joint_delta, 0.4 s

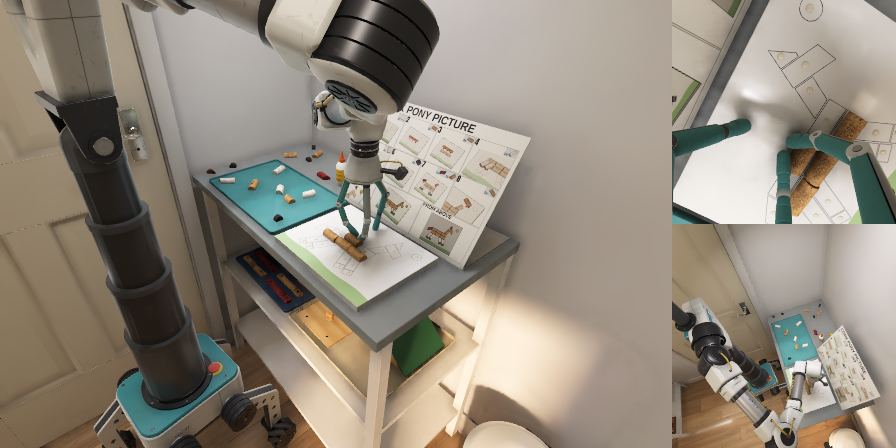R joints 45 71 -84 120 57 -67 -117, 393 -348 29, 0 0 -100, -99 13 0, 31, tips 0 -47 199, 8 4 200, -9 5 200. Torso joints 545. Base. Camera -180 -805 532, 61 57 -55, 68 -73 0

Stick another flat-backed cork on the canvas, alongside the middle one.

R503502502502505497498501t500500500i499500500m500502500 B500500500
